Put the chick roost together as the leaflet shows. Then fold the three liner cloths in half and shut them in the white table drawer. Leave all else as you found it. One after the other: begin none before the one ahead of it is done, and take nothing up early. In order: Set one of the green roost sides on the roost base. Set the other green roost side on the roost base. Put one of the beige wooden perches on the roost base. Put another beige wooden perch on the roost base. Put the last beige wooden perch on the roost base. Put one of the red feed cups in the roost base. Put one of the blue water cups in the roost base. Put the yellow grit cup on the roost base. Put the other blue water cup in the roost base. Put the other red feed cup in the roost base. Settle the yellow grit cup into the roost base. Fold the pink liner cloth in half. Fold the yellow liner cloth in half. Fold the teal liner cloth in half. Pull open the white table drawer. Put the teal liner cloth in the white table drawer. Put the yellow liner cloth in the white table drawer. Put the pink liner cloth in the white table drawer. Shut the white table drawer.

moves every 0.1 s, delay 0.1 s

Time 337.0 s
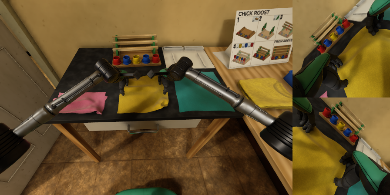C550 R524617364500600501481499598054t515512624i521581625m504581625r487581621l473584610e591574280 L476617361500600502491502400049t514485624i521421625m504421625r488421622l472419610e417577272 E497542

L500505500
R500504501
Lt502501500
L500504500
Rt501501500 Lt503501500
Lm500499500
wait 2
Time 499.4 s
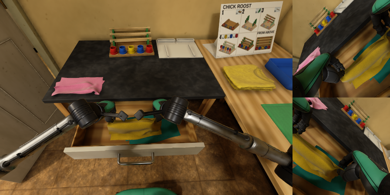C550 R516625323500600498483502598000t516541623i521556626m504556625r487550622l472551609e598585263 L466625320499600498493498400000t515455622i520443626m504446624r488450621l473449610e399584242 E497542

R499518514511500501500 L499517515511500500500
R499519515512500501500r500499500 L499518515512500500500
R500517514511500501500 L499517513511500500500
R500510508507500501500 L500511508507500501500
R500504503
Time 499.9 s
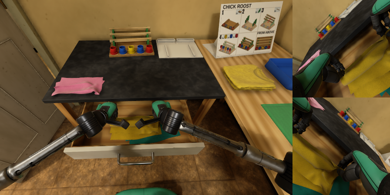C550 R515634331499599517483483597000t516541623i521556626m504556625r487549622l472551609e597587259 L466634328499599517492516402000t515455622i520443626m504446624r488450621l473449610e401587238 E497542

hold
hold
hold
hold
hold
R500498498 L500498498499500499500
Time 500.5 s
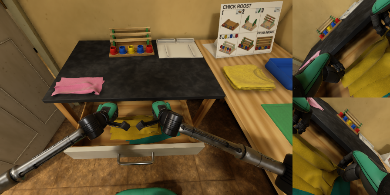C550 R515635332498598519483481597000t516541623i521556626m504556625r487549622l472551609e597588259 L466635329498598519492519402000t515455622i520443626m504446624r488450621l473449610e401588238 E497542

R500489491495500499500 L500490491495500499500
R501480484490500499500 L500480483490499499500
R501474480487500499500 L500474480487499499500
R501474480486500499500e502492511 L501474479486500499500e492490510
R501476480486500499500e501492512 L501476479487500499500
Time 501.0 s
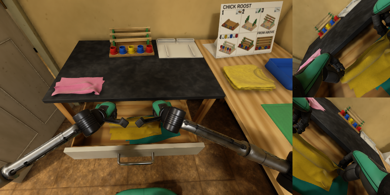C550 R516629326499600508483492598000t516541623i521556626m504556625r487549622l472551609e598586260 L466629323500600508494508400000t515455622i520443626m504446624r488450621l473449610e399586239 E497542

R501479480487500499500 L501479479487500499500
R501481480487500499500 L501481479487500500500
R501483481488500499500 L501484481488500500500
R501496488491500499500 L501496488491500500500
R500510494 L500510495
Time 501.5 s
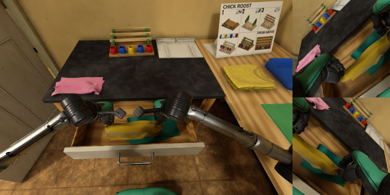C550 R516618315501599486483514598000t516541623i521556626m504556625r487549622l472551609e598584264 L466618312501599486494486401000t515455622i520443626m504446624r488450621l473449610e397582242 E497542

R500519498498500500500 L500518498498500500500
R500519500 L500519499
R500516506503500500500 L500516505503500500500
R499513512507500500500 L500513512507500500500
R499513515509500500500 L499512515510500500500
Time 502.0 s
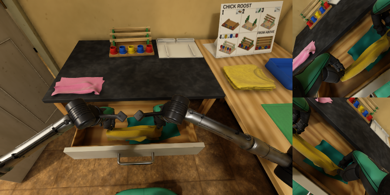C550 R516625314501599483483517597000t516541623i521556626m504556625r487549622l472551609e597585262 L466625311501599483494483402000t515455622i520443626m504446624r488450621l473449610e398584241 E497542

R499513516510500501500 L499512516510500500500
R500513518512500501500 L499513518512500501500
R500513520514500501500 L499513521514500501500
R499514522515500501500 L499514521515500501500
R499513520514500501500 L499514520514500500500
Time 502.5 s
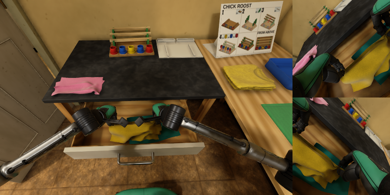C550 R516632324500600502483498599000t516541623i521556626m504556625r487549622l472551609e597587260 L466632321500600502494502400000t515455622i520443626m504446624r488450621l473449610e399586239 E497542

R499508512510500500500 L499509513510500500500
R500503504
hold
R500500500
L500500500
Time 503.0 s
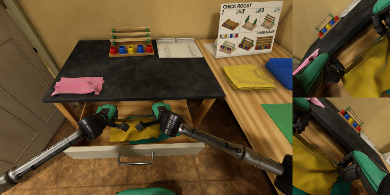C550 R515636330500599516483484597000t516541623i521556626m504556625r487549622l472551609e596588258 L465636327500599516493516401000t515455622i520443626m504446624r488450621l473449610e401588237 E497542

hold
R500499500
hold
R500501502502500501500 L500501502501500500500
R500508511507500501500 L500508511507500501500
R500514519512500501500e496504498 L501514519513500501500
R499513518512500501500 L501514517512501501500
